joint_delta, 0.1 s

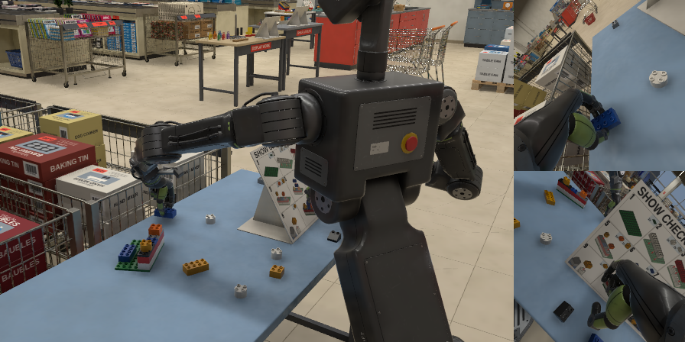R joints 1 40 -31 136 32 -72 6, 311 -118 99, 0 0 -100, 71 71 0, 26, tips 16 18 106, 16 76 108, 6 43 74, -10 40 67, -21 39 60. L joints 69 37 -100 47 126 -34 -54, 618 287 38, 0 0 -100, -75 66 0, 26, tips 15 -28 124, 23 -68 125, 7 -68 125, -10 -40 62, -21 -40 56. Torso joints 467. Base. Camera -861 770 748, 82 -45 -35, -48 -88 2

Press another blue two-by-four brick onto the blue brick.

R499500500500499501500501t501499500i500500500m500500500r500500500l499501499 L600562360647437596725485t503469487i498519494m499518493r500500498l500500498 B500500500
